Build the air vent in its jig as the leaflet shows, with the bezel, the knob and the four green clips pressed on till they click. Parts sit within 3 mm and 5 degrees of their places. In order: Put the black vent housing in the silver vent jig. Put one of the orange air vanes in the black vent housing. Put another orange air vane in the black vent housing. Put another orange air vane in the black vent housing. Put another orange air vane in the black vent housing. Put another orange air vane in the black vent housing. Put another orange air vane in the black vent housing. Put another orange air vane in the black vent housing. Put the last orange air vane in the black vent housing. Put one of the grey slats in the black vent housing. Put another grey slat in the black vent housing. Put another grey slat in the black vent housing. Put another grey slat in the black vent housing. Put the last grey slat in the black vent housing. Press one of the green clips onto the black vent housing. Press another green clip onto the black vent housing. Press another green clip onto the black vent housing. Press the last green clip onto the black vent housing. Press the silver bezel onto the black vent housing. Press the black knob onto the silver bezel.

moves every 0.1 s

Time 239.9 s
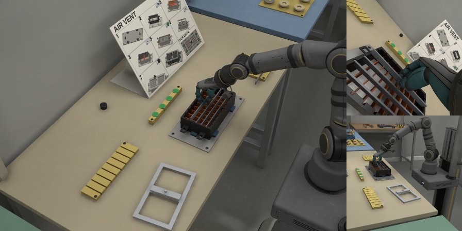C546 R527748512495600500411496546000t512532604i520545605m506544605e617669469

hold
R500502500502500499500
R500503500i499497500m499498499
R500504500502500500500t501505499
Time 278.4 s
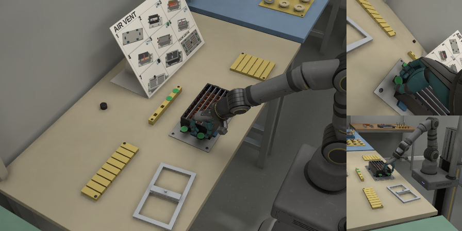C546 R524752479499600501413499550024t513521605i520558605m505558605e614666451

R500496500t500506500i500496500m500495500
Rt500505500i500496500m500494500
R500499501t500505500i500496500m500494500
R500501501t500505500i500496500m500494500
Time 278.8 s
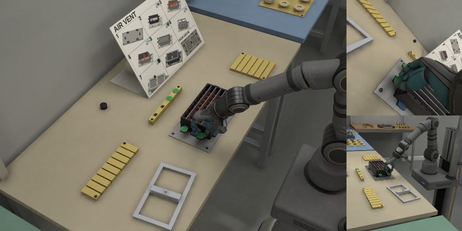C546 R524752479500600500413500550013t513527605i520553605m506552606e614666451

R500503501t500505500i500495500m500495500
R500505501i500495500
R500505500t500504499i500499500m500498499
R500504500t500501500i500498500
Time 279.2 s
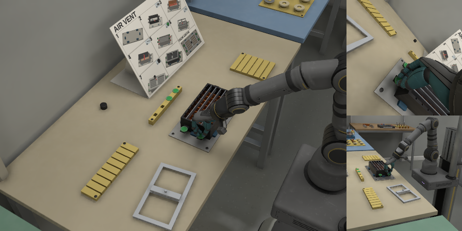C546 R524753479500600500413500550003t513532605i520548605m505547605e614666452

hold
R500500501m500501501
R500498501t500497500i500501500m500504501
Rt500490499i501508499m500509500
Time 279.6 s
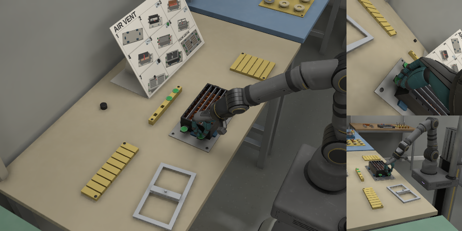C546 R524753479500600500413500550004t513531605i520548605m506548605e614666452

Rt500487500i500513500m500512500
Rt500491500i500510500m500509500
hold
Ri500501500
Rt500499500
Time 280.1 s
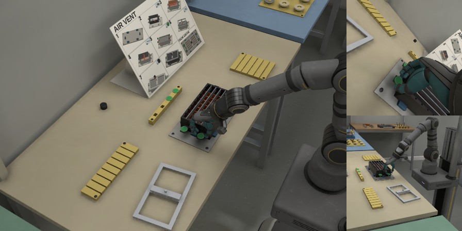C546 R524752479500600500413500550027t513520605i520559605m506559605e614666452

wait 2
R500503500
R500506500
R500507501
R500506501
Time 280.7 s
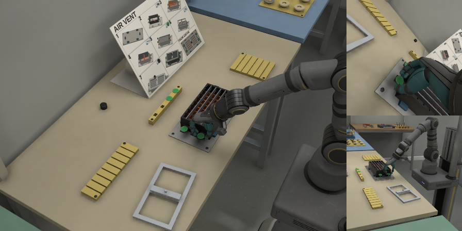C546 R524754478500600500413500550027t513519605i520559605m506559605e613666452

R500504501
hold
hold
Rt500503500i500497500m500497500
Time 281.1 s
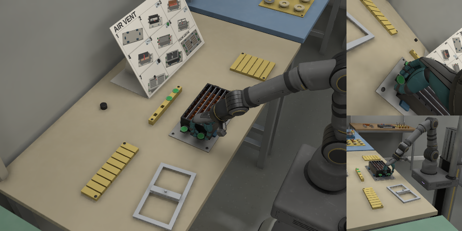C546 R524755479500600500413500550027t513519605i520559605m506559605e612666452

Rt500506500i500495500m500495500
Ri500495500m500495500
Rt500505500i500495500m500499500
Rt500502499i500499500m500498499
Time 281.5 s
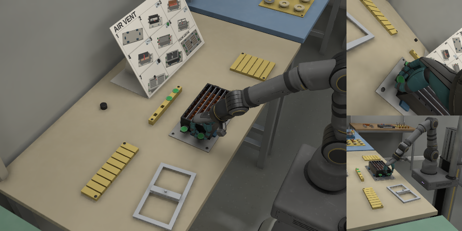C546 R524755479500600500413500550020t513524605i520556606m506557606e612666452

Rt500506498i499497499m500496498
Rt501509497i499496498m500494498
hold
Ri499495499
R500499501m499494498
R500498501t501509498
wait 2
R501498500
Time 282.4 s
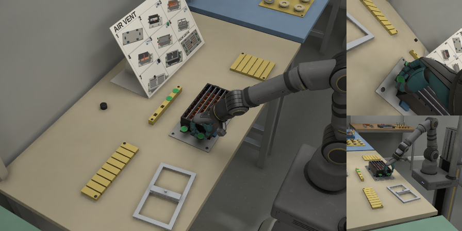C546 R524755479500600500413500550018t513524604i520555605m505556605e613666452

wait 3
R500500501t500505499i500497499m500497499
Rt500499500i500499500m500499500
Ri500501500m500501500
R500498501t500499500i500502500m500502500
R501491500t500498500i500503500m500502500
R500481501t500501500i499500500m500499500
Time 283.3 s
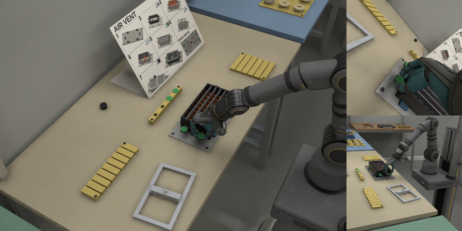C546 R524753479500600500413500550023t513522605i520558606m505558606e613666452

R497468506t500495500i500504500m500504500
R493460514t500493500i500505500m500505500
R484466530500500501500
R475479545
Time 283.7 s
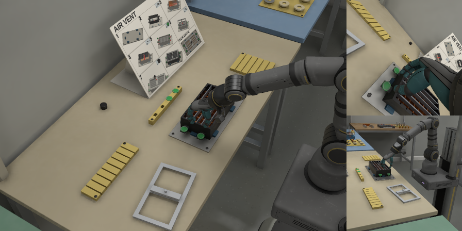C546 R521743484500600500413500550034t513516605i520563606m505563606e615666451

R467491558501500501500
R464497564501500502500
R464499566
R464500566e463522538
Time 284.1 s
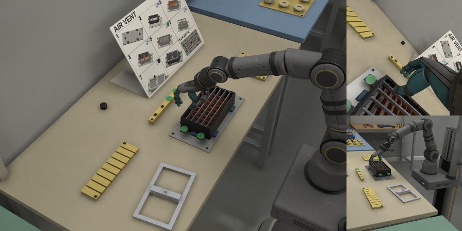C546 R510741503499600501413499550035t512516605i520563606m505563606e604670459

R464501566501500502500
R465503564501501503500
R470515556
R476527544
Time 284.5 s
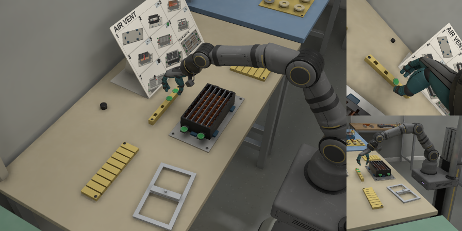C546 R500743523497600501414497550035t512516605i520563606m505563606e593679472

R485536528501500502500
R492538515
R497531506501500501500
R499523502
